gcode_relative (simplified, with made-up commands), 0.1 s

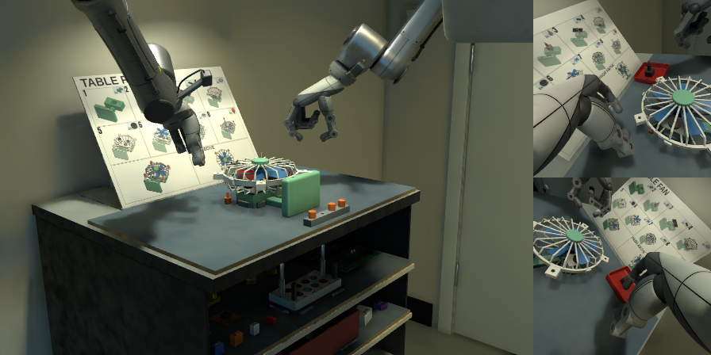R 647 -195 113, 0 1 -100, 79 61 1, 22, tips 15 24 122, 17 78 123, 7 47 80, -11 44 71. L 687 73 99, -17 -27 -95, -84 54 0, 18, tips 16 -27 122, 17 -75 124, 7 -47 80, -11 -44 72. Camera -245 675 346, 75 -62 -25, -64 -77 -2

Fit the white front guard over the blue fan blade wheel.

T1 G91 G1 X0.0 Y0.1 Z0.0 A0.0 B0.0 C0.0 S22.6
T2 G91 G1 X-1.5 Y-0.5 Z-11.8 A-4.2 B2.7 C1.2 S16.7
T2 M100 (thumb) 0.4 -1.3 -0.5
T2 M100 (index) 0.1 1.6 -1.0
